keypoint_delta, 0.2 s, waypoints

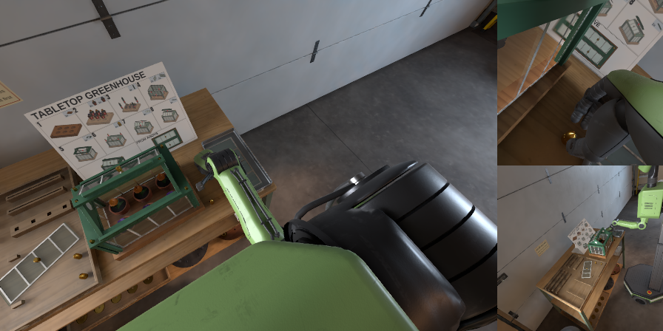R -146 717 368, 0 100 0, -65 0 76, 21, tips 15 29 124, 24 65 125, 6 65 125, -10 40 66. Base. Camera 756, 0 87 49, 100 0 0

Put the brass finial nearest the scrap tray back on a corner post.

R500522500503500497497499504t500500500i500500500m500500500r500500500 B500500501
